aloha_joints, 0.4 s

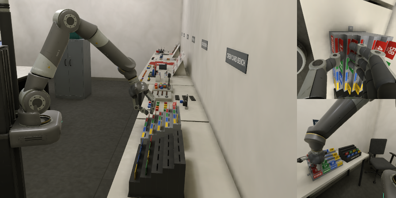R joints -17 19 3 112 -45 38 57, 637 124 116, 43 -16 -89, 84 -30 46, 9, tips 0 -17 176, 30 15 178, 0 15 178, -30 15 178. Torso joints 655. Base. Camera 248 -1273 567, 26 93 -26, 97 -26 2
[-0.301, 0.336, 0.058, 1.948, -0.790, 0.665, 1.002, 0.06, 0.000, -0.017, 0.176, 0.030, 0.015, 0.178, 0.000, 0.015, 0.178, -0.030, 0.015, 0.178, 0.655, 0.000, 0.000, 0.000]

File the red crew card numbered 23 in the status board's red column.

[-0.139, 0.210, 0.053, 2.056, -0.672, 0.605, 0.782, 0.07, 0.000, -0.018, 0.176, 0.030, 0.016, 0.179, 0.000, 0.016, 0.178, -0.030, 0.016, 0.178, 0.655, 0.000, 0.000, 0.000]
